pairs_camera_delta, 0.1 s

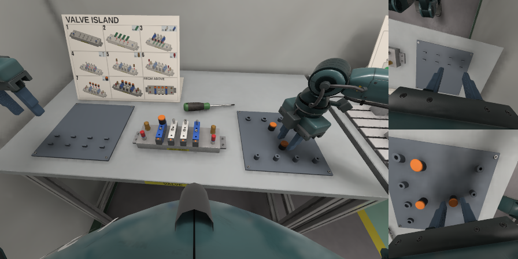R 275 33 493, 0 67 74, 27 71 -64, 33. L -409 -49 406, 0 66 75, -100 -5 5, 45. Base. Head 0 48. Camera 424, 0 -67 -74

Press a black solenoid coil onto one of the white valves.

R: position x=+0 y=+7 z=+8 rotation rx=+0.0 ry=+0.0 rz=+0.1 | L: position x=+0 y=+0 z=+0 | base forward=+0 left=+0 turn_left=+0.0
